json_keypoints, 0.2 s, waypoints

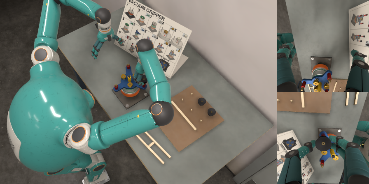R 446 -60 190, 1 -1 -100, -98 -17 -1, 32, tips 0 -25 145, 12 23 147, -12 24 147. L 384 218 164, -1 0 -100, 100 9 -1, 126, tips 0 84 140, 12 -83 141, -12 -83 141. Base. Camera 63 -672 1284, 25 44 -86, 87 -50 0
{"right": {"points": [444.8, -58.8, 310.4, 471.2, -55.2, 190.6, 420.3, -64.2, 190.3], "thumb": [0.0, -25.0, 145.2], "index": [11.5, 23.1, 146.6], "middle": [-11.5, 24.3, 146.6]}, "left": {"points": [385.6, 217.4, 283.6, 457.2, 223.9, 162.9, 311.6, 211.3, 164.3], "thumb": [0.0, 83.8, 140.3], "index": [11.5, -82.9, 141.3], "middle": [-11.5, -82.9, 141.2]}, "base": [0.0, 0.0, 0.000]}

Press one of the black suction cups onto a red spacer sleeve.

{"right": {"points": [444.8, -58.8, 307.4, 463.8, -56.5, 187.5, 427.7, -62.9, 187.3], "thumb": [0.0, -19.4, 143.7], "index": [11.5, 18.4, 145.6], "middle": [-11.5, 19.8, 145.6]}, "left": {"thumb": [0.0, 84.3, 140.6], "index": [11.5, -82.3, 141.5], "middle": [-11.5, -82.6, 141.6]}, "base": [0.0, 0.1, 0.000]}
